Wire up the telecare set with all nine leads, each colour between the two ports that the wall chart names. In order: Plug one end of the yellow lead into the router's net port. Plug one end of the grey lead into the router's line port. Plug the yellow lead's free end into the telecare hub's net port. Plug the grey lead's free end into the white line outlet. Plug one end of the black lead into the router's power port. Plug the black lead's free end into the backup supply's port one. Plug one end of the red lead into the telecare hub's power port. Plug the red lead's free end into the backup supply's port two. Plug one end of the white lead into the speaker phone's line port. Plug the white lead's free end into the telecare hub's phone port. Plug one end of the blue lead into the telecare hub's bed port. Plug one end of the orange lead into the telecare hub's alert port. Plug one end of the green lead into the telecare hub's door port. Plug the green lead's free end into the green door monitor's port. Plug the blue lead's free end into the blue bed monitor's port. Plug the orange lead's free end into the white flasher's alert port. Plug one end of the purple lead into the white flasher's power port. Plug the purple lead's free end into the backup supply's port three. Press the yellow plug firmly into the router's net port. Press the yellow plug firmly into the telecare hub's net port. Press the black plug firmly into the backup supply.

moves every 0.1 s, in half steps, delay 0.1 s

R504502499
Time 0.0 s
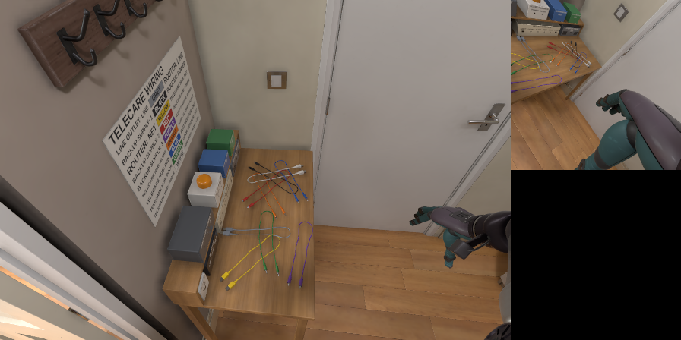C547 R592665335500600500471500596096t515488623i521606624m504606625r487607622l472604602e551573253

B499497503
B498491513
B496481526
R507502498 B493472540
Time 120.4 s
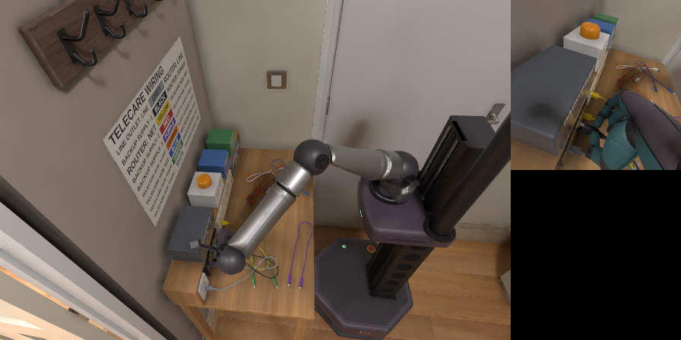C547 R448727366458591507516500599001t517534607i519555608m506545562r490543556l478542551e526640386

R490490504500484503500
R490492504
R489496503
R492498503
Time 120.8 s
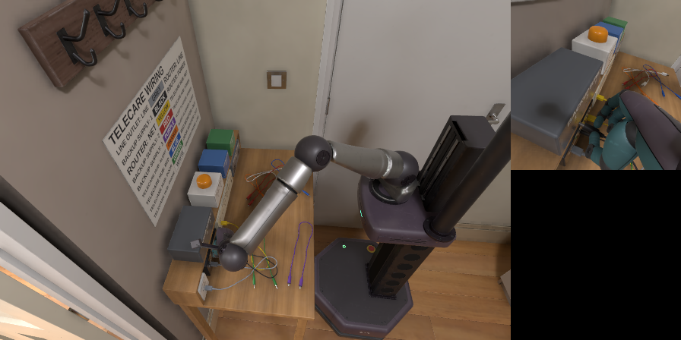C547 R447726366456590504508500600001t517534607i519555608m506545562r490543556l478542551e526638388

R493498504
R494498506
R496498504
Rt501508495i501494497
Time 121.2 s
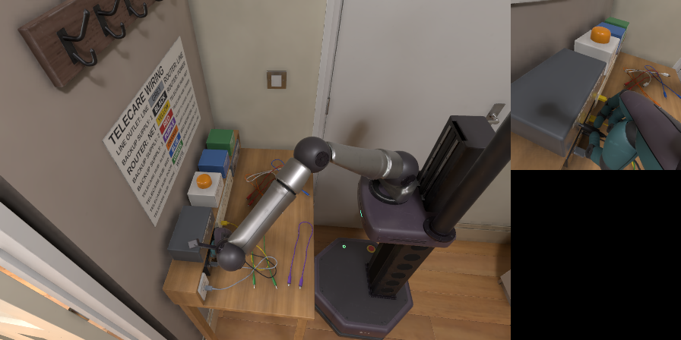C547 R445726366457590504508500600001t517534607i519555608m506545562r490543556l478542551e526639388

Rt502510494i502493496
Rt502511494i502491496
Rt502512493i502490494
Rt502513493i501488493
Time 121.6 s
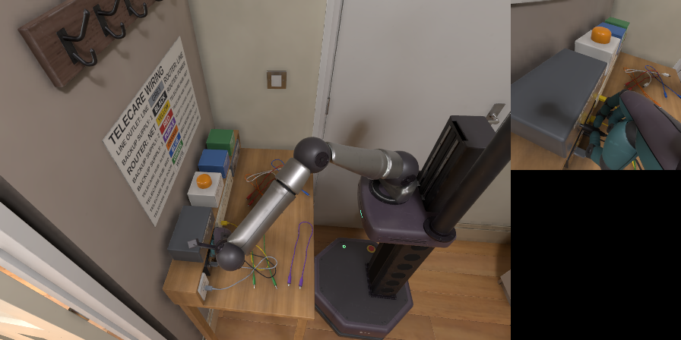C547 R445726367457590504508500600001t517534606i520556609m506545562r490543556l478542551e526640388

Ri501487492
R497496500t503518489i502483488
R494496497499498501500t503519488i501481487
R491494497t504520487i502481486
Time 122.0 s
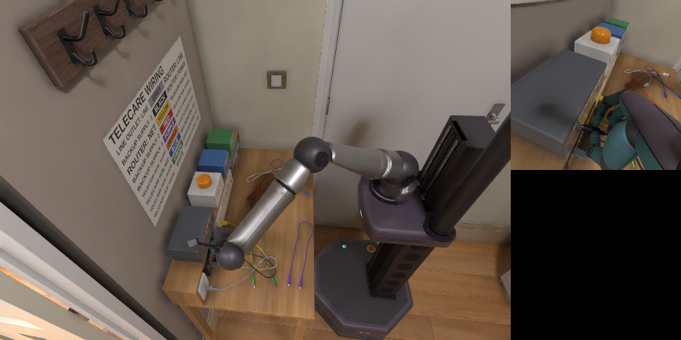C547 R444726367456590504508500600001t516535606i521556609m506545562r490543556l478542551e526640388

R489494497i504480486
R486492497
R484494499
R484496499
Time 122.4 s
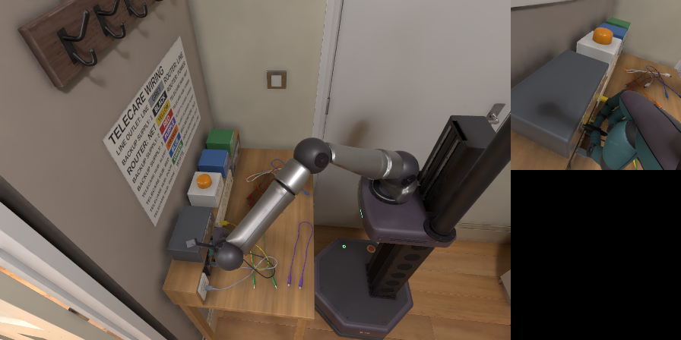C547 R443726366456590503507500600000t516536606i518556609m506545562r490543556l478542551e525640388

hold
hold
hold
hold
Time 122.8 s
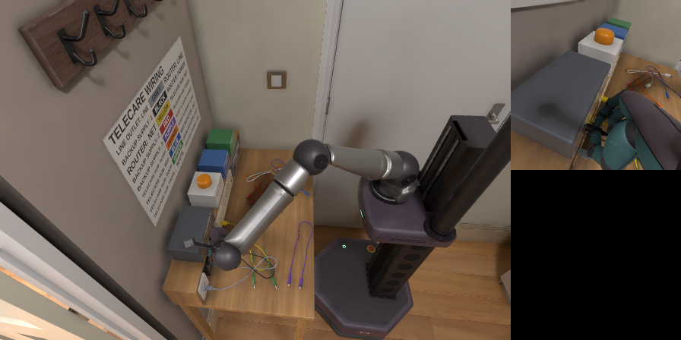C547 R442726366456590503508500600000t516536606i518557610m506545562r490543556l478542551e525641387

hold
hold
Rt505519489i505480485
hold
R493496499
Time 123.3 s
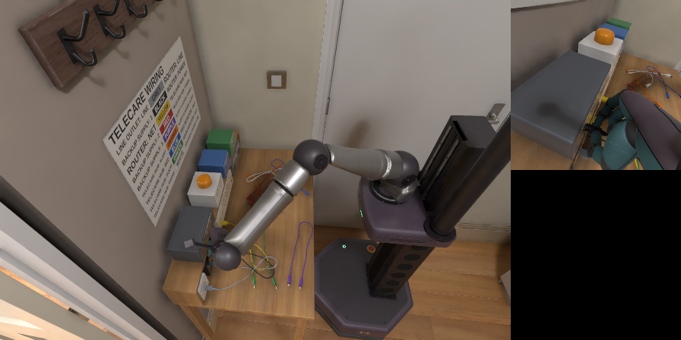C547 R442726366456590503508500600000t516536606i518557610m506545562r490543556l478542551e525641387

hold
R496494499
R499494499t504514492i504485490
Rt501504498i501495498
Rt500499500i500501500
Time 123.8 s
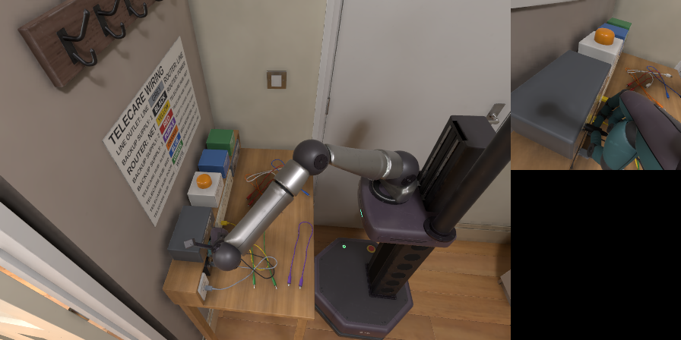C547 R442726366456590503508500600000t516536606i518557610m506545562r490543556l478542551e525641387

Rt500496500i500503500
R501496499t500494500i499506499m500500501
Rt501493501i499509498m500499505r500499502l500499501
Rt501497500i499505498m500499506r500498506l500498505
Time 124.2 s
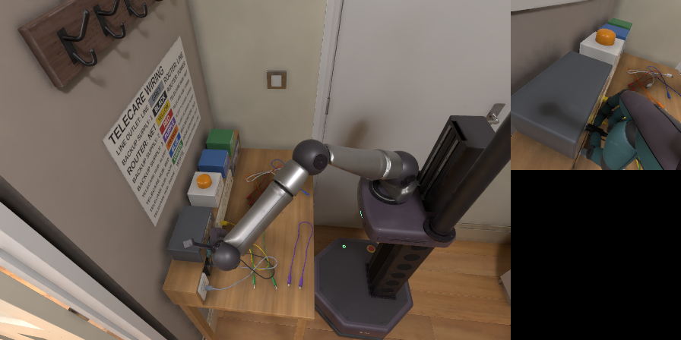C547 R441725366456590503507500600005t516532606i518560610m506545562r490543556l478542551e525641387

Rm500500506r500498504l500499504
R506496503i500499500m500500506r500498506l501499506
R511484503t501501500i500499500m500500505r500499505
R524472507500498500500m500499504l501499504
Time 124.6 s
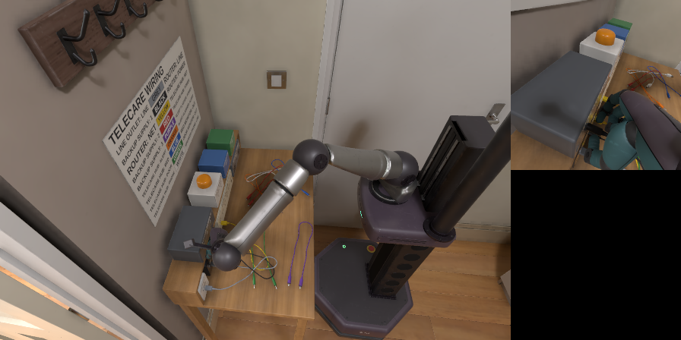C547 R442725366456590503507500600010t517529606i517565608m506544570r490541561l478540555e525641387

R558472526500488497500m500500502l500500502
R590478551501476496500r500500501
R603488589501462493500
R594496618500452492500r500500501
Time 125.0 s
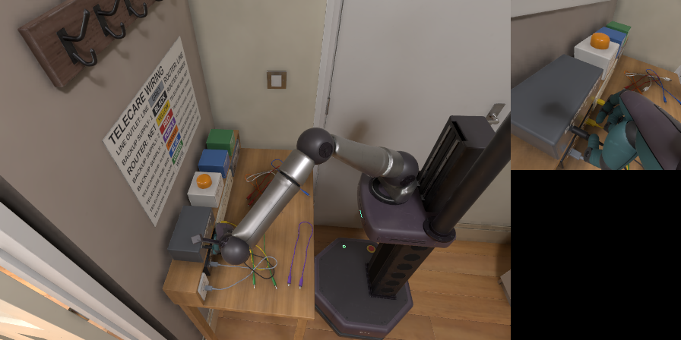C547 R449721369457590501501500600009t517530607i517565608m506544574r490540565l479539559e530631392

R578500641500446489500
R566504650503444489500
R559504654503444489500
R554510655504446490500
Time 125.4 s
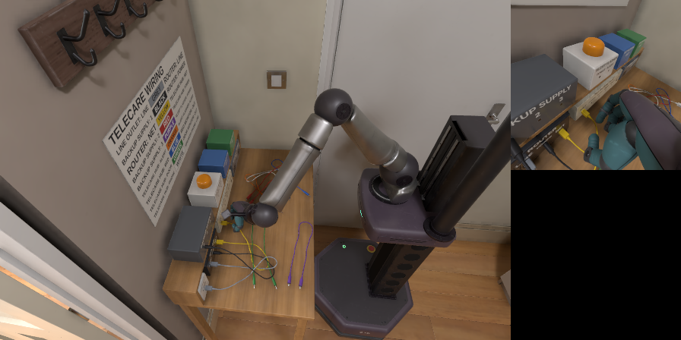C547 R463721390463592489472500596009t518530607i517565608m506544574r490540566l479539559e542614410

R545528652504448490500
R538548645505450491500
R532564639505450491500
R531572638505450491500
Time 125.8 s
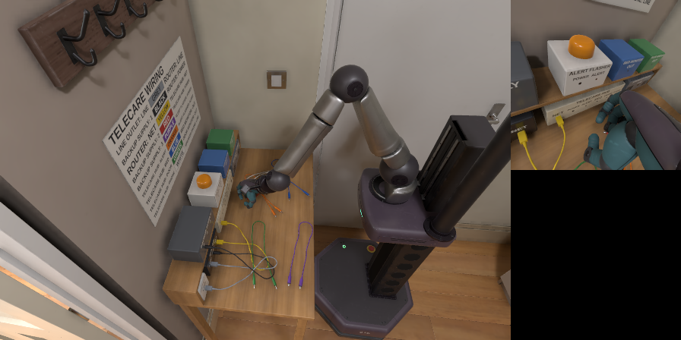C547 R471725415472594482444500583009t518530607i517565608m506544574r490540566l479539559e553608423

R527576637507450493500
R522580627506452494500
R514576595504464496500
R508566558
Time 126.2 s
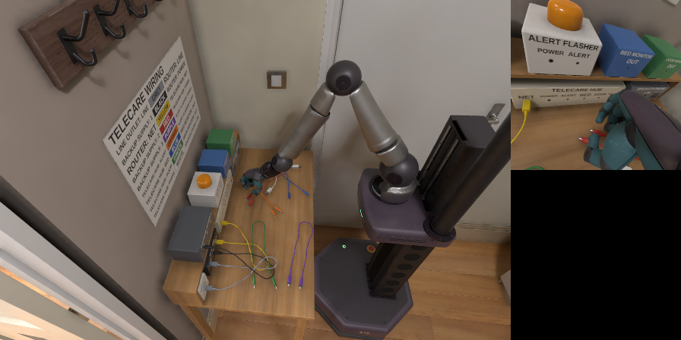C547 R475738437483596479423501563009t518530607i517565608m506544574r490540566l479539559e553614441

R502542524501492501500
hold
hold
hold
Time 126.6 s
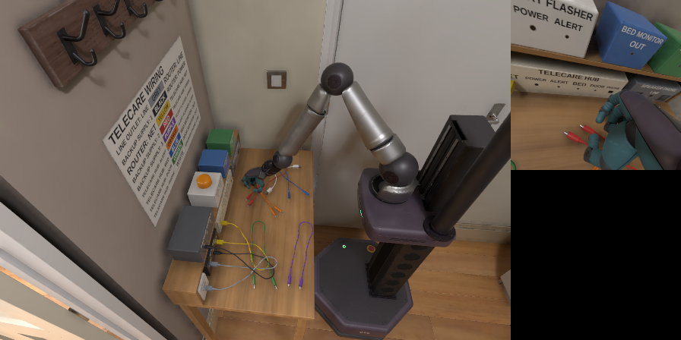C547 R476747445486597478417501556009t518530607i517565608m506544574r490540566l479539559e552622453

hold
R497518492500504500500e486520509
R493538485500506500500e472536512
R490558479500506500500
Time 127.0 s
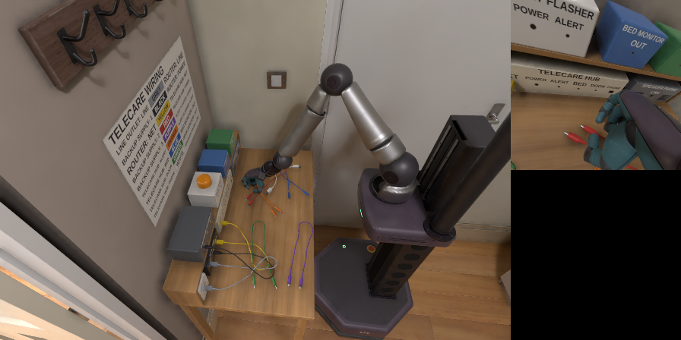C547 R476748444485597478418500557009t518530607i517565608m506544574r490540566l479539559e552623454

R490564479
R491558483
R494548489
R494540492
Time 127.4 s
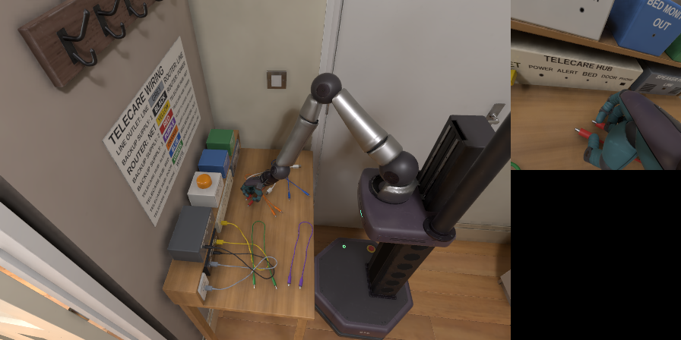C547 R474759441485597479419500558009t518530607i517565608m506544574r490540566l479539559e546632456

R494534492
R496528493
R500518494
R501510499
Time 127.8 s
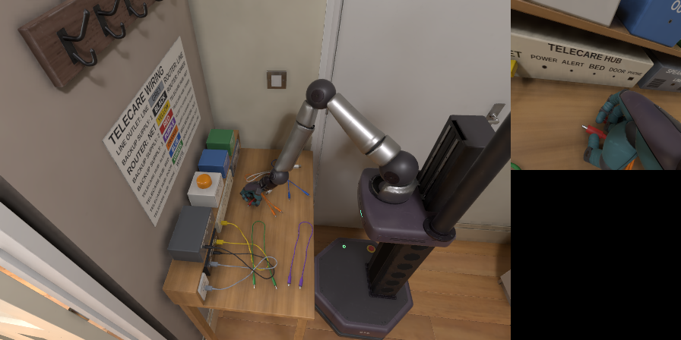C547 R473764440485597479419500558008t518530607i518564608m506544574r490540566l479539559e542638458

hold
hold
Rt500504500i500496501
hold
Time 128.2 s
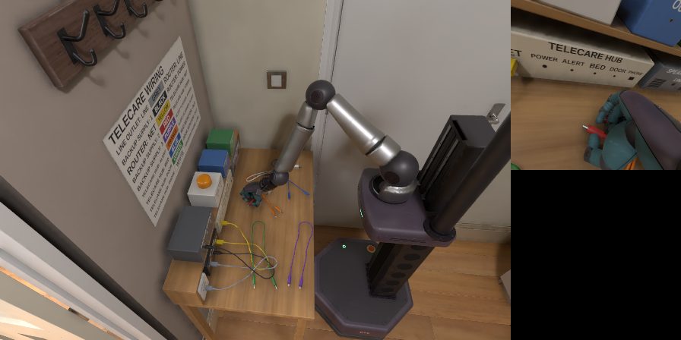C547 R473765440484597479419499559008t518530607i518564607m506544574r490540566l479539559e542639458

Rt500504500i500496501
Ri501495500
Rt500502500i501495500
Ri501495500
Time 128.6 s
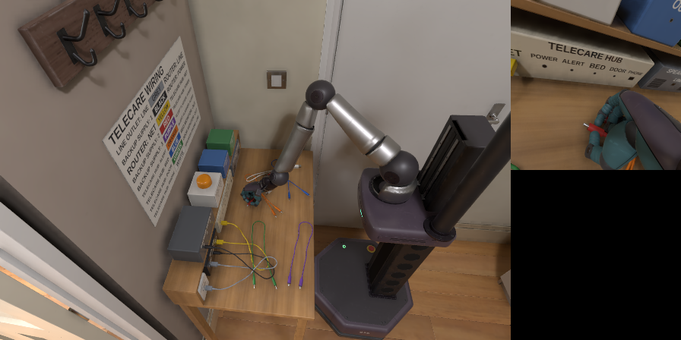C547 R473765440484597479419499559001t518535607i519558608m506544574r490540566l479539559e542639458

Rt500500498i500499499
Rt500503497i500497497m500500498r500500498l500500498
Rm500500497r500500497
Rt501506498i501494498m500500497l501500497
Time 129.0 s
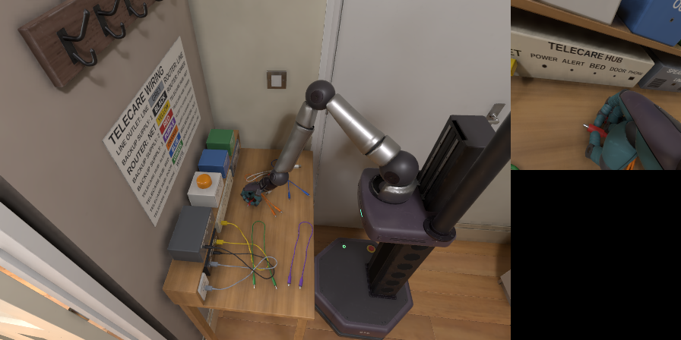C547 R472765440484597479419500559001t518534606i519557607m506544573r490540565l479539558e542639458

Rm500500497r500500497
Rt501507497i501493497m500500497r500500497l501501498
Rt501508496i501492496m500500497l500500498
Rm500500497r499500497l500500498
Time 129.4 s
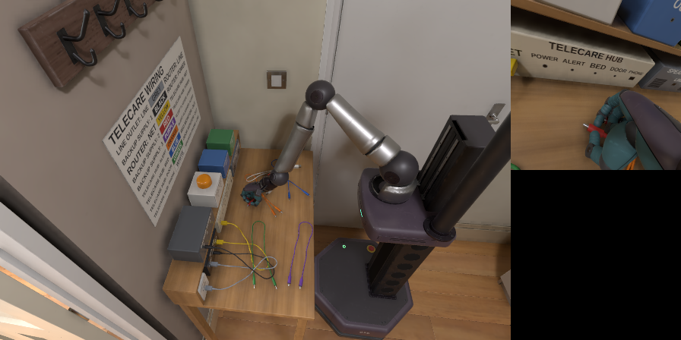C547 R472765440485597479419500558001t518535606i519556608m507544569r491540561l479540556e542639458

hold
Rm500500497r500501497l500501498
hold
R506496503t501511495i502490495m500500497r500501498l500501498
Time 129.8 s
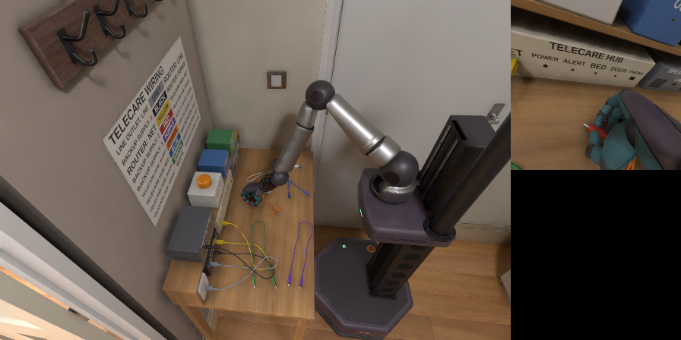C547 R473765440485597479419500558001t518535606i519556608m507544565r490541558l479540553e542639458

R509480511496500501500t501512494i502489494m500501498r499501499
R515454525493500504500t501513494i502488493l500501499
R519422543486498509500t500510495i501490494m500501499r500501499l500501499
R526400556480496515500t500506497i501493496r500501499
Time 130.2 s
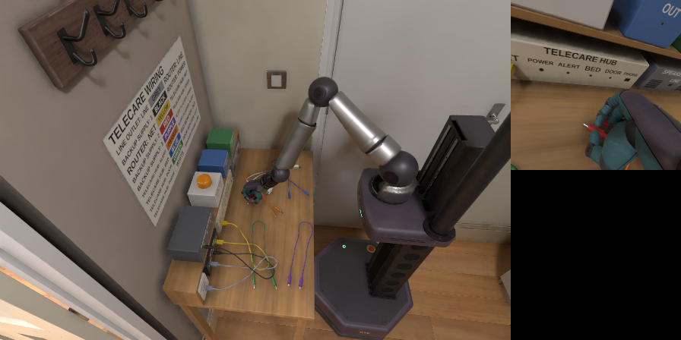C547 R474761442483596477419500558001t518535606i518556608m507545563r490542557l478541552e544637460

R530390567471496519500r500501499
R530386573466496523500t501507496i502492495
R527382576465496525500t501509495i502491494
R525380574465496525500t501510495i502490494
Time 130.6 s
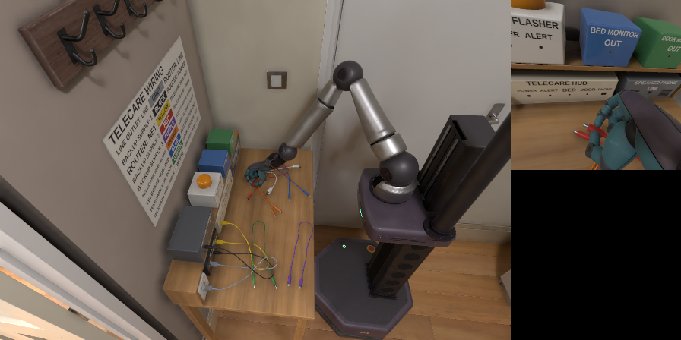C547 R478743452474589462418500557001t518535606i519556608m507545563r490543556l478542551e566630472

R524380573466500523500t501511494i502488493
R524380573468502522500t501513493i503487492
R524378573466506523500
R524378570465506525500
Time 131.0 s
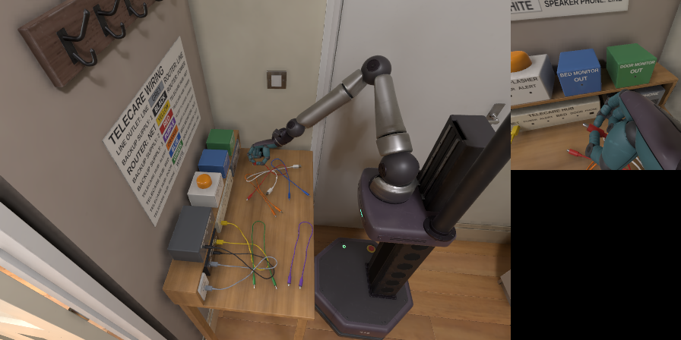C547 R481722464463576446418500557001t518535606i518556608m507545563r490543556l478542551e592632482

R524376567462508528500e609536516
R521374562460510530500e596540512
R518370556457510533500
R515368548455512535500
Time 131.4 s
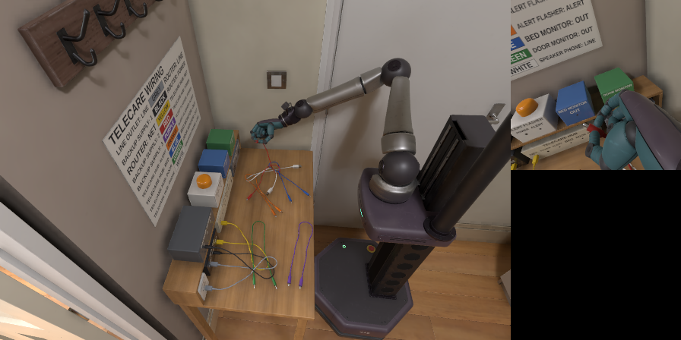C547 R484701475450556434421500561001t518535607i518556608m507545563r490543556l478542551e611637484

R513366535457512536500
R509364522457512536500
R507362510461512535500
R503360503465512533500
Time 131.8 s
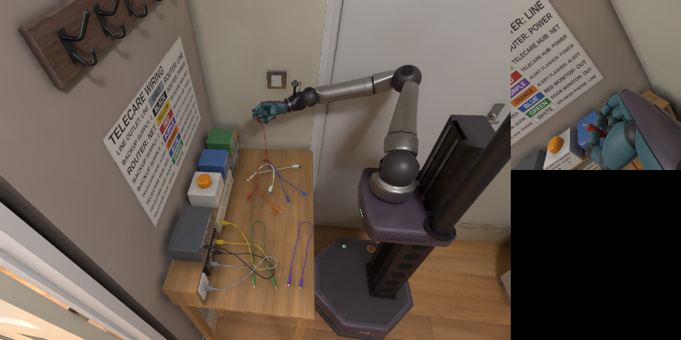C547 R485677481436527428425500566001t518535607i518556608m507545563r490543556l478542551e623645486

R501360496469514529500t501511494i503488492
R500360494475514526500t500509496i502490494
R500360494482514519500
R500360494488514513500t500506497i501494496
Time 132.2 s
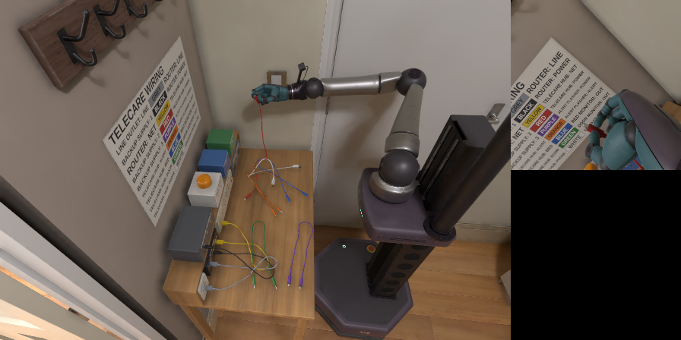C547 R485653481428504430430500572001t518535607i518556608m507545563r490543556l478542551e629648485

R500358494493516507500
R501358493496516504500
R503356494499516501500
R504356493500516500500t500507497i501492495
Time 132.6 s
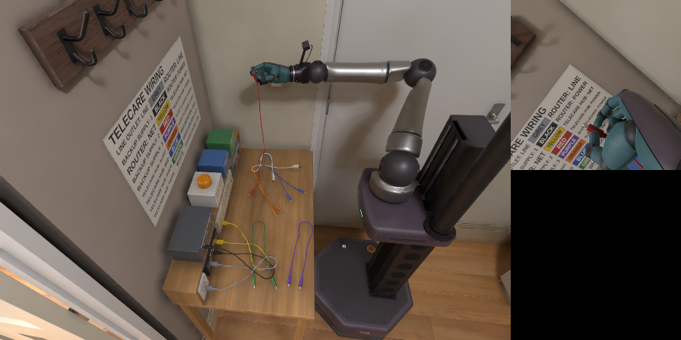C547 R485629481422498437437500578001t518535607i518556608m507545563r490543556l478542551e630636479

R504358490500518500500t500508496i502491494
R505372486501516501500t500510495i502490493
R505408483501514501500t501511495i503489493
R505444483t501512494i503488492
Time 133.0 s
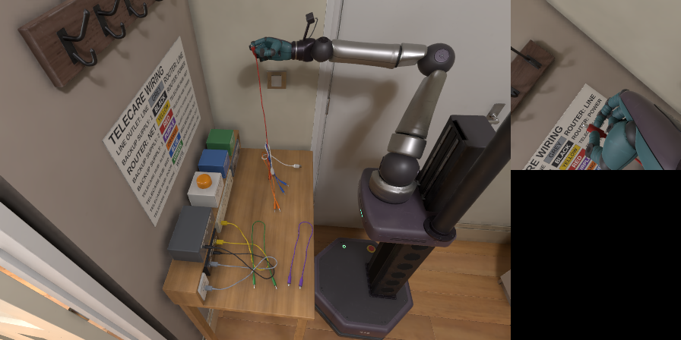C547 R486606480417498445445500583001t518535607i518556608m507545563r490543556l478542551e629616462

R505472483499506499500t501513493e507490484
R507476487500506500500e513512510
R507476484e515522522
R508474486500506503500e513522521
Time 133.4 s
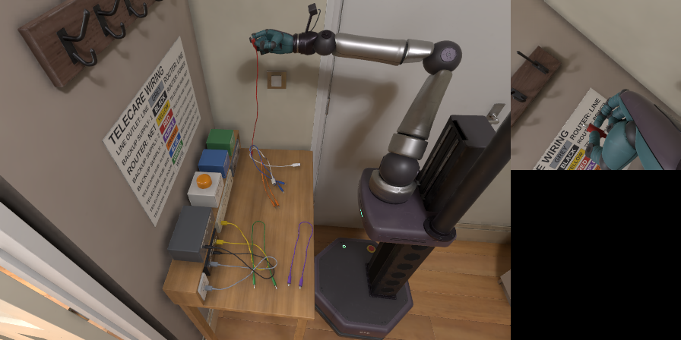C547 R486601478414499448448500586001t518535607i518556608m507545563r490543556l478542551e629612457

R507474484e510520518
R507476484499506501500t501512494e507516515
R507478481t500507497i502492495m500500499r500501499e506518517
R509486476500506500500t500505498i501493496e509524522
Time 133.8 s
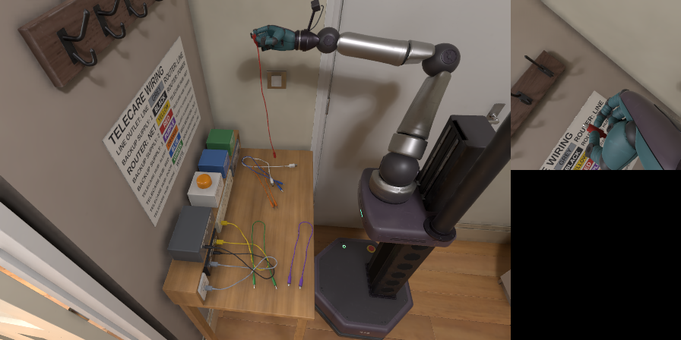C547 R487597476413498451451500587001t518535607i519556608m507545563r490543556l478542551e631615460

R512490473500506500500e510528527
R514492471500508500500m500500501e512528525
R511494477e507520518
R507496484e504512510
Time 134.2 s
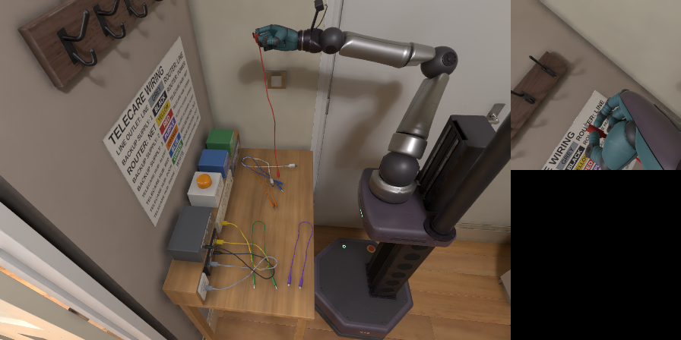C547 R489595471411498454454501589001t518534607i519556608m507545562r490543555l478542551e633619464

Re501506504
hold
hold
R501498499
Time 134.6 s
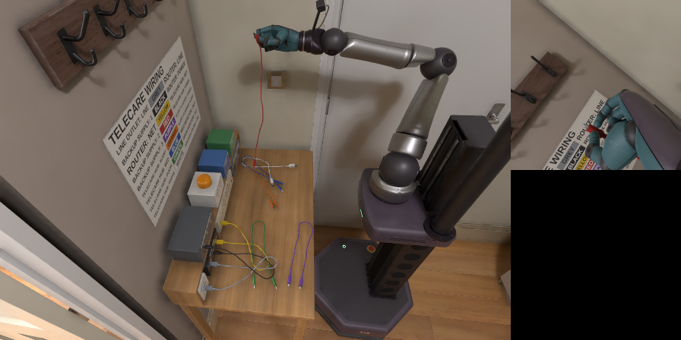C547 R489595470411498455455501589001t518534607i519556608m507545563r490543555l478542551e633621465

hold
hold
hold
hold
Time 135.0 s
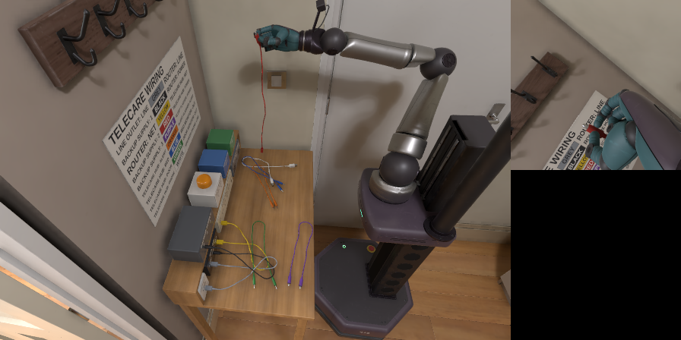C547 R490595470411498455455501589001t518534607i519555608m507545563r490543555l478542551e633621465

hold
hold
hold
hold
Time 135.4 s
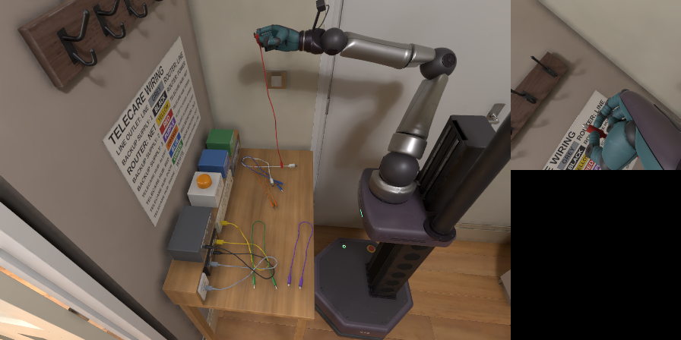C547 R490595470411498455455501589001t518534607i519555608m507545563r490543555l478542551e633621465

hold
hold
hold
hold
